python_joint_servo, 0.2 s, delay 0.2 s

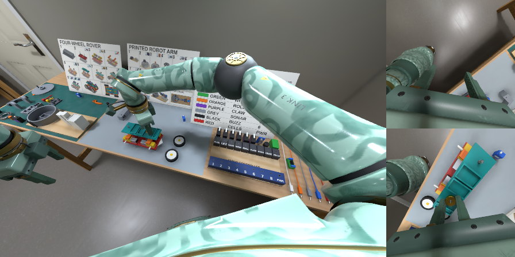R joints 98 -8 -106 61 -108 92 -68, 494 83 114, 0 0 -100, 95 32 0, 24. L joints 81 78 -79 121 -129 107 101, 383 366 144, 0 0 -100, 100 4 0, 69. Torso joints 354. Base. Camera 134 -17 534, 60 -15 -78, -24 -97 0
right.servo_j([1.702, -0.145, -1.842, 1.067, -1.889, 1.601, -1.185])
right.gripper.move(0.024)
left.servo_j([1.410, 1.355, -1.379, 2.108, -2.250, 1.865, 1.763])
left.gripper.move(0.069)
torso.move(0.354)
base.move(0.000, 0.000, 0.000)

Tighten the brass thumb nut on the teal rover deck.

right.servo_j([1.676, -0.135, -1.796, 1.072, -1.952, 1.638, -0.336])
right.gripper.move(0.016)
